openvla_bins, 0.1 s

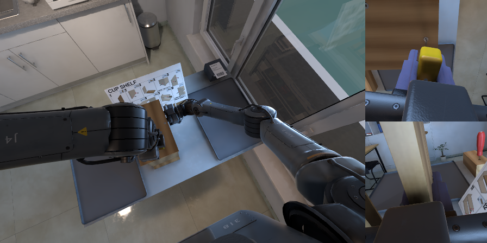R -149 -2 787, -93 35 -13, -37 -88 30, 20. L -98 93 539, 0 33 95, 16 93 -32, 26. Base. Camera 963, 0 -33 -94

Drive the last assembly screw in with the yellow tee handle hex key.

128 128 128 128 128 128 0 128 128 128 128 114 89 0 128 128 128
